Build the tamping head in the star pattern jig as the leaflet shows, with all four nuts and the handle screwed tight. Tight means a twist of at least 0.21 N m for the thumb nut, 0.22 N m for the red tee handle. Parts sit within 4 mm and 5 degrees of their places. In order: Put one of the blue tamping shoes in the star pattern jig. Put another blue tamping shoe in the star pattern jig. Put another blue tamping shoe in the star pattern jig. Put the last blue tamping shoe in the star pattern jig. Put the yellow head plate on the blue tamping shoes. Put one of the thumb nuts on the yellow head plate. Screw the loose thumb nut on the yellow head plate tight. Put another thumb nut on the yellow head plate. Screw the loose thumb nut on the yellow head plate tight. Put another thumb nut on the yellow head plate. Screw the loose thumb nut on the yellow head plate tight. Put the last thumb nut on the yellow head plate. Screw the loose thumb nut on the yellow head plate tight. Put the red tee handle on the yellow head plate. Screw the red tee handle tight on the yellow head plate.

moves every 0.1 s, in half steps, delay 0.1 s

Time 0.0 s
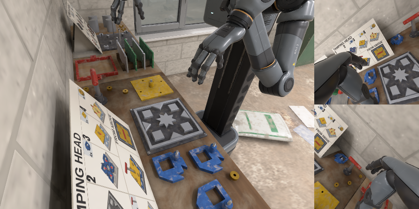C542 R475554446502600500417501444096t517487622i529606624m506607625r482607621e498510551 L541567368500600501583500556096t517513622i529394623m506393625r482393621e614590384

hold
B500500506
B501500521
R501500499 L501500499 B503500538
B503500547
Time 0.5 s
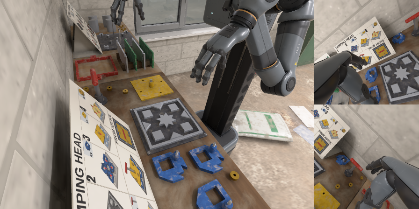C542 R475554443502600500418501442096t517487622i529606624m506607625r482607621e497510549 L543567367500600501582500558096t517513622i529394623m506393625r482393621e616590385

R502500493 B502500541
B501500523
R499498506
R497500510
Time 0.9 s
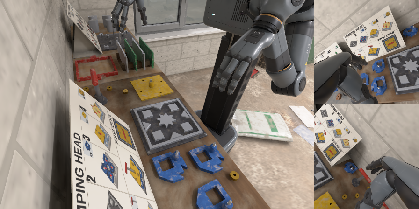C542 R480554426501600501426501433096t517487622i529606623m506607625r482607621e487510535 L557567358499600501574499567096t517513622i529394623m506393625r482393621e626590386

hold
hold
hold
hold
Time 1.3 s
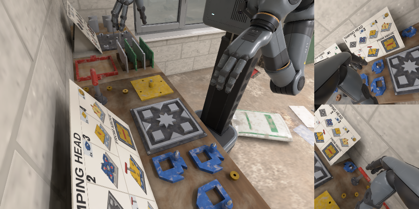C542 R479554428502600500425501434096t517487622i529606623m506607625r482607621e488510536 L555567359500600501575500567096t517513622i529394623m506393625r482393621e626590386

hold
R498504504 L500504500m500501500r500501500
R491526505500496500500t500505502i499494501m500494500r501494500 L498532484500502500500t500495502i499506501m500506500r501506500
R482554506500490500500t500511502i499489501m500488500r501488500 L497564467500506500500t500489502i499511501m500512500r501512500
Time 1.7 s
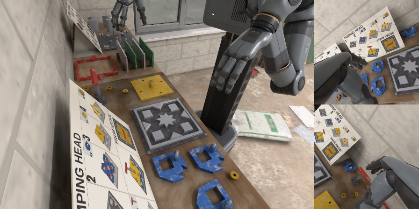C542 R479555428502600500426501433096t517487622i529606624m506607625r482607621e488510536 L555568359499600501575500566096t517513622i529394624m506394625r482394621e626590386

R475574510500486500500i499489501m500488500r501488500 L496584457500508500500i499511501m500512500r501512500
R470584514500486500500t500510500i499488500m500488500r501489500 L494596454500508500500t500489500i499512500m500512500r501512500
R468588515500486500500t500510500i499488500m500488500r501488500 L494600454498508501500t500490500i499512500m500512500r501512500
R468590515498484501500t500510500i499489500m500488500r501488500 L496600453498508501500t500490500i499511500m500512500r501512500
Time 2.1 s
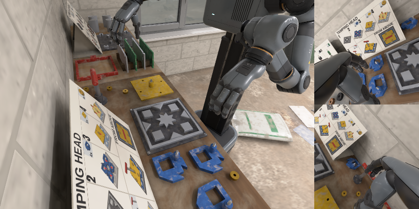C542 R473572431502600501433502426074t517500624i528591625m506592625r483592621e490513539 L554587349500600502579499562074t517499624i528409625m506408625r483409621e636593392

R470588514498484501500t500512500i499489500m500488500r501488500 L496596453498508501500t500488500i499511500m500512500r501512500
R470586514500486500500t500511500i500495500m500495500r500495500 L496588457498506501500t500489500i499512500m500512500r501512500
R472582512499488498500t500509500i500495500m500495500r500495500 L498574468500504500500t500490500i500505500m500505500r500505500
R477574510499490498500t500501500m500498500 L499556483t500492500i500505500m500505500r500505500
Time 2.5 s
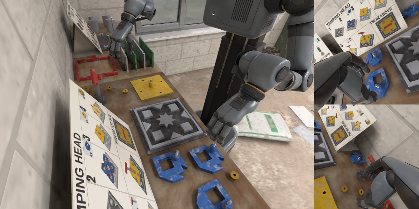C542 R466592434502600501442502419050t517513624i527579625m506580625r484580621e490520541 L554607339500600501582499558046t517486624i526424625m506423625r485424621e642593396

R488558507498494501500t500508499i499492499m500494499 L499530496498502501500t500496499i500504499
R495544504t500499500i500499500m500499500e496516495 L500508500t500501500i500503500
R500522503500500500500t500508499i500496500m500497500 Lt500498500i500502500
R500506500t500498500i500503500m500501500 Lt500490498i500505499m500503499
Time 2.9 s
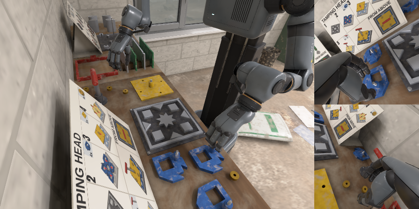C542 R464604435502600500445501416041t517518624i526575625m506576624r485578621e489525540 L554613338500600501582499557038t517482624i526427625m506426625r485427621e643593397

Lt500498500i500499500m500501500
Rm500501500 Li500498500
hold
Lm500499500
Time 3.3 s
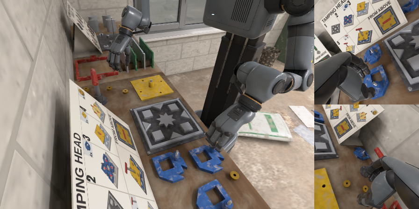C542 R463604435502600501445502416043t517517623i526577624m506577624r485577621e489525540 L554613338500600501582500557034t517478623i526428624m506428624r485427621e643593397

L500512500
L499532498
L498546497
L499548498
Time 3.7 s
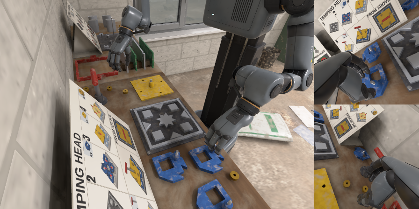C542 R464604435502600501445501416043t517517623i526577624m506577624r485577621e489525540 L553617338500600501582499557036t517480624i526427624m506427624r485427621e644594398

L500542500
L502536499
L502524499
hold
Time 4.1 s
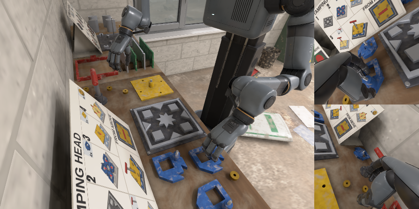C542 R464604435502600501445502416043t517517623i526577624m506577624r485577621e489525540 L553626337500600501582499557036t517480624i526427624m506427624r485427621e644594400

hold
hold
Lt500495500i500504500m500505500r500505500
hold
Lt500495500i500504500m500505500r500505500
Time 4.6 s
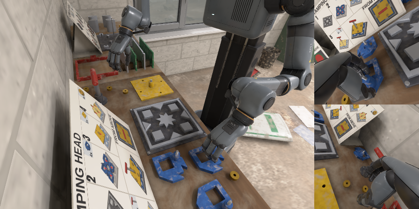C542 R464604435502600501445501416043t517517623i526577624m506577624r485577621e489525540 L553627337500600501582500557033t517478624i526428624m506429625r485429621e644594401

Lt500496500i500504500m500505500r500505500
Lt500496500i500504500m500505500r500505500
Lt500496500i500504500m500505500r500505500
Lt500496500i500504500m500505500r500505500
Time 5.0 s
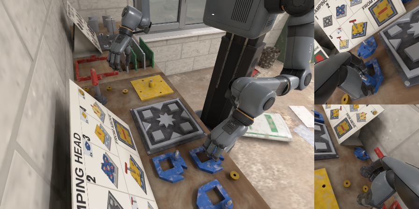C542 R464604435502600501445502416043t517517623i526577624m506577624r485577621e489525540 L553627337500600501582500557022t517473624i525433624m506435625r486435621e644594401

Lt500501500i500504500m500505500r500505500
Lt500501500i500504500m500505500r500505500
Li500499500m500505500r500506500
Li500499500m500505500r500506500
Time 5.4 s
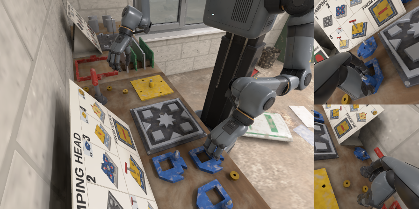C542 R464604435502600501445501416043t517517623i526577624m506577624r485577621e489525540 L553627337500600501582500557017t517473624i525437625m506441625r486441621e644594401

Lm500505500r501506500
Lm500505500
Lt500493498i500503499m500501499r500500499
L500490503t501486497i499507498m500502498r500499500
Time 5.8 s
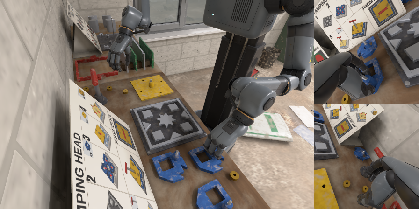C542 R464604435502600501445501416043t517517623i526577624m506577624r485577621e489525540 L553627337500600501582500557015t517473624i525436625m506446625r487447621e644594401

L500472503t501485496i499508498m500502498r500499500
L487454513t502485496i499510497m500504498
L466444535t502485495i499513496
L448446554497500500500t502483495i499515495m500505498
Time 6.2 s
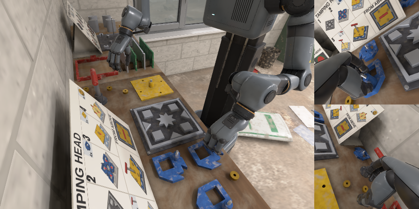C542 R464604435502600501445502416043t517517623i526577624m506577624r485577621e489525540 L552620340500600501582499557009t516467623i525435625m506447624r487446621e644594400

L438456564494500499500t503481493i499517494
L434466568t504479492i498519493
L432474569497502500500t504478492
L432484569497502500500t504478491i498521492m500504498r500501500
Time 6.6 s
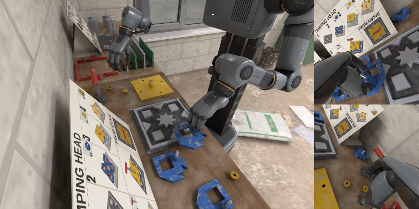C542 R463604435502600501445502416043t517517623i526577624m506577624r485577621e489525540 L539612352500600499582501557007t516466622i525435625m506449623r487446621e635596400

L432492569496502501500
L429496571496502501500e454498500
L430498573497502500500e454492488
L432500572497502500500e454488478
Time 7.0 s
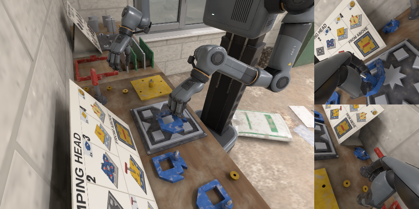C542 R463604435502600501445502416043t517517623i526577624m506577624r485577621e489525540 L522610369501600495583502556006t515465622i525435625m506450623r487447621e624596401

L433502571496500501500e452486474
L435506569496500501500t506478492i498522492m500503499e450484473
L440508563e449482481
L455516546498502501500e462484481
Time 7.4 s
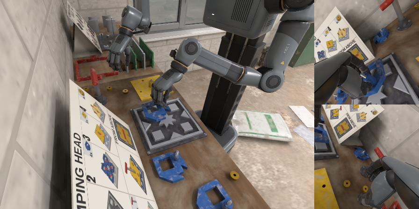C542 R463604435502600501445502416043t517517623i526577624m506577624r485577621e489525540 L507612384502600492583503555006t516465622i525435625m506450623r487447621e613593396

L476528524e485490484
L493528508e501498492
L501512502
hold
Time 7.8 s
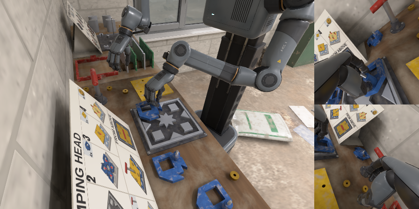C542 R463604435502600501445502416043t517517623i526577624m506577624r485577621e489525540 L502617389502600492584503555006t516465622i525435625m506450623r487447621e608591393

Li498523491m500501499
hold
L500498500496498501500
L504498502490498503500
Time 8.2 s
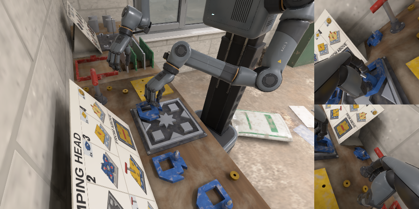C542 R463604435502600500445502416043t517517623i526577624m506577624r485577621e489525540 L502617389502600492584503555006t516465622i525435625m506450623r487447621e608591393

L505498503487496506500
L505498503485496507500
L505498503485496507500
L505500503485496507500
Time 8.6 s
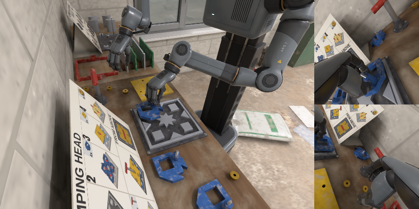C542 R463604435502600501445502416043t517517623i526577624m506577624r485577621e489525540 L503617389498598481582512556006t516465622i525435625m506450623r487447621e609592393

L504500502488498504500t506478491m500501500
L501498502494500502500
hold
hold
